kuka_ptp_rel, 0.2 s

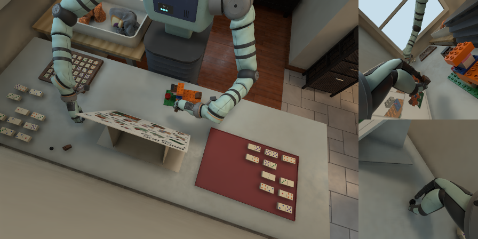R joints 44 57 -55 74 78 -35 11, 575 -321 755, 3 2 -100, 92 38 3, 10, tips 13 23 105, 13 55 105, 5 37 62. L joints 26 35 -16 98 124 -94 -32, 418 126 867, -9 -40 -91, -1 92 -40, 4, tips 15 -28 104, 14 -50 105, 6 -38 53. Torso joints 249. Base. Camera 777 199 1597, -39 -6 -92, -30 95 6

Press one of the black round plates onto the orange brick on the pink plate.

R: PTP_REL {A1 -0.02, A2 0.03, A3 0.00, A4 0.06, A5 -0.06, A6 0.00, A7 0.07}
R: GRIP(9.7)
L: PTP_REL {A1 1.40, A2 -0.78, A3 -0.72, A4 -1.73, A5 1.41, A6 -0.86, A7 -0.91}
L: GRIP(0.0)
